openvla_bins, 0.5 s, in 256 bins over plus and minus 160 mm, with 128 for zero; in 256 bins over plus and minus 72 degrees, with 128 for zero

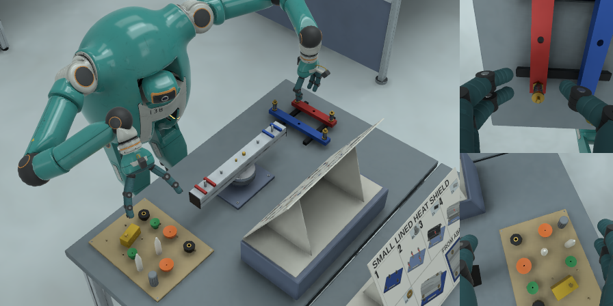R -205 128 1717, 37 91 17, -85 41 -34, 126, tips 0 -75 146, 12 74 147, -12 74 147. L 266 -215 2218, 3 68 73, -68 55 -48, 50, tips 0 34 146, 12 -33 147, -12 -33 147. Base. Camera 1560, -3 -69 -73

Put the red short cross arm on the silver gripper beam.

128 128 128 128 128 128 255 128 128 128 128 128 128 128 128 128 125 152 153 127 127 127 55 128 121 127 128 134 127 128 134 127 128 128 128
